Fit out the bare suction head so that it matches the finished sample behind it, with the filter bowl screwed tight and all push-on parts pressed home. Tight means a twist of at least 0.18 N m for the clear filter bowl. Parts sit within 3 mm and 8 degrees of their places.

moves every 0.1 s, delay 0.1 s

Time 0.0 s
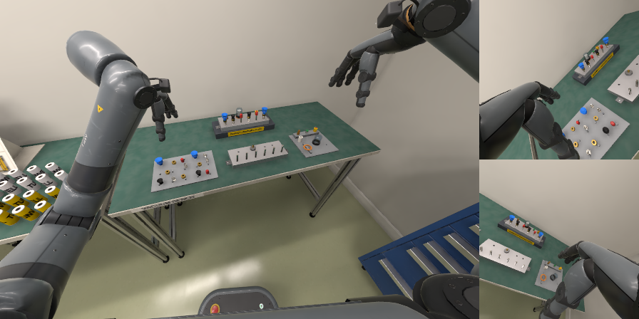C546 R569544354500600500494500600096t517487622i529606624m506607625r482607621e621543271 L445569354500600500506500400096t517513622i529394623m506393625r482393621e406589286 E496546

hold
B501500497
B503500489
B506500477
B509500465
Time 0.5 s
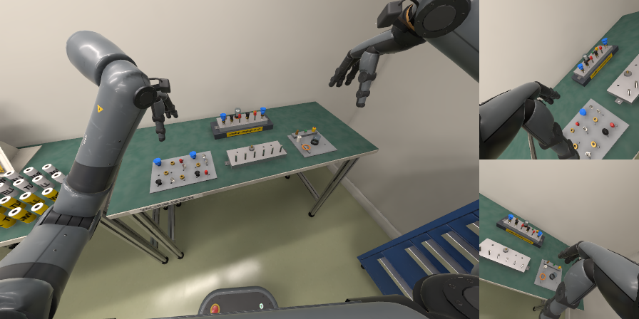C546 R569544354500600500494500600096t517487622i529606624m506607625r482607621e622543271 L445569354500600500506500400096t517513622i529394623m506393625r482393621e406589286 E496546

R502501500 L502500501 B512499455
L503500501 B514499445
R502500500 B516499438
B519499433
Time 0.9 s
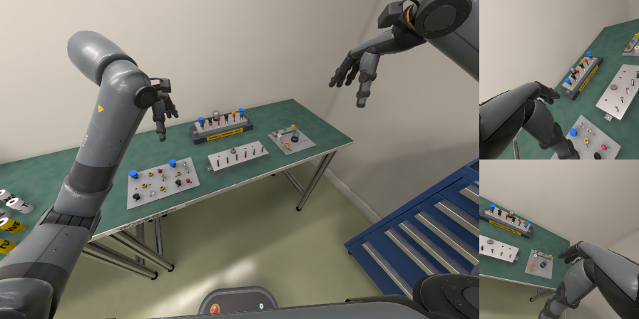C546 R569544354500600500494500600096t517487622i529606623m506607625r482607621e622543270 L445569354500600500506500400096t517513622i529394623m506393625r482393621e406589286 E496546

B520499427
B521498423
R501500500 B522498420
B522498420
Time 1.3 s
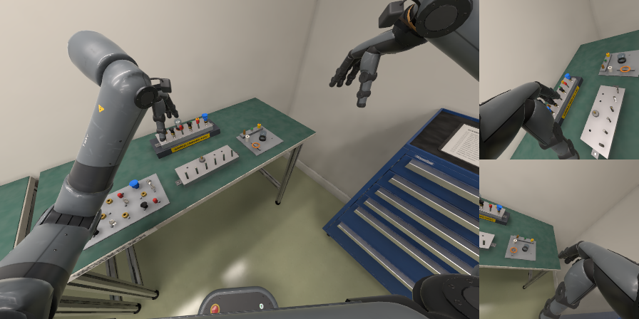C546 R569544354500600500494500600096t517487622i529606623m506607625r482607621e622543270 L445569354500600500506500400096t517513622i529394623m506393625r482393621e407589286 E496546

B521498422
B520498424
B520498428
B518499435
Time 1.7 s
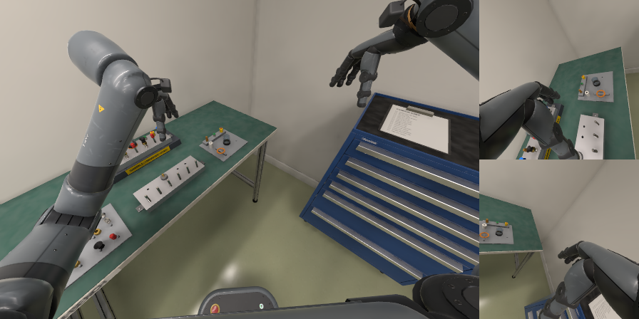C546 R569544354500600500494500600096t517487622i529606623m506607625r482607621e622543270 L445569354500600500506500400096t517513622i529394623m506393625r482393621e406589286 E496546

B516499442
B514499449
B511499458
R499499499 B508499469
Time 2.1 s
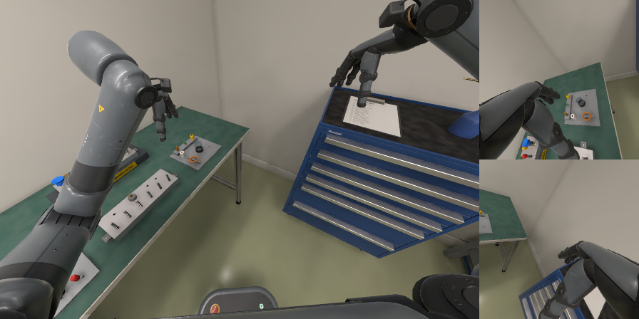C546 R569544354500600500494500600096t517487622i529606623m506607625r482607621e621543270 L445569354500600500506500400096t517513622i529394623m506393625r482393621e406589286 E496546

B506499479
R498499499 L498500499
R497500500 L497500499 B500500502
R498500500 B499500512
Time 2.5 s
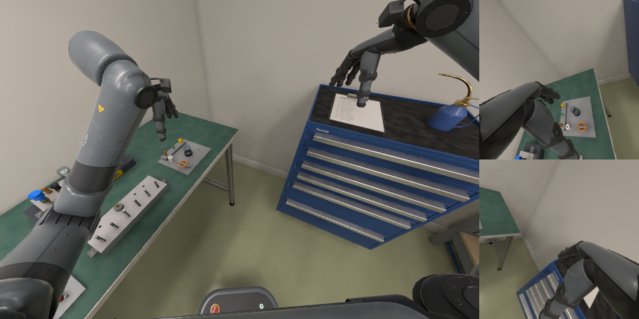C546 R569544354500600500494500600096t517487622i529606623m506607625r482607621e621543270 L445569354500600500506500400096t517513622i529394623m506393625r482393621e406589286 E496546

B500500522
R499500500 B500500532
B500500542
R498500501 L498500500 B500500550
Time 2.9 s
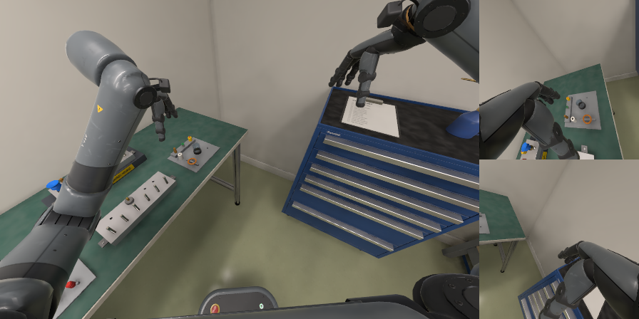C546 R569544354500600500494500600096t517487622i529606623m506607625r482607621e621543271 L445569354500600500506500400096t517513622i529394623m506393625r482393621e406589286 E496546

B500499557
B500499564
B500499570
R499500500 L499500500 B500499575
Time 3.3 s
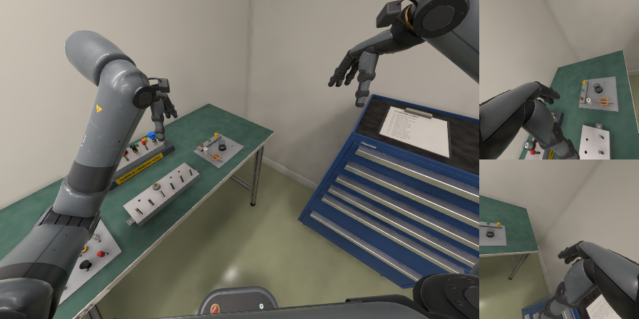C546 R569544355500600500494500600096t517487622i529606623m506607625r482607621e621543271 L444569354500600500506500400096t517513622i529394623m506393625r482393621e406589286 E496546

B501499579
B501499582
B500499584
B500499583
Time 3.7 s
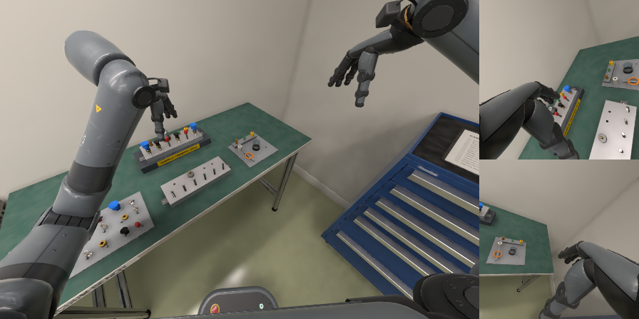C546 R568544355500600500494500600096t517487622i529606623m506607625r482607621e621543271 L444569354500600500506500400096t517513622i529394623m506393625r482393621e406589285 E496546

B500499582
L500500499 B501499579
R500500500 B501499575
B501499569
